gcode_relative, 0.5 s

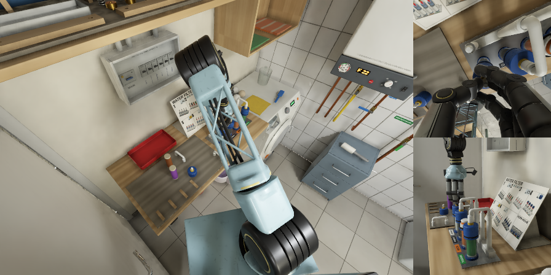R 774 -52 184, 0 0 -100, 16 -99 0, 6, tips 0 -9 174, 30 -6 173, 0 20 179, -30 -5 173. Camera 14 191 1045, 61 -12 -78, -19 -98 0

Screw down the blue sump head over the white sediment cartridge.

G91 G1 X3.6 Y-1.4 Z-0.1 A-0.2 B-0.4 C-49.7 S0.0
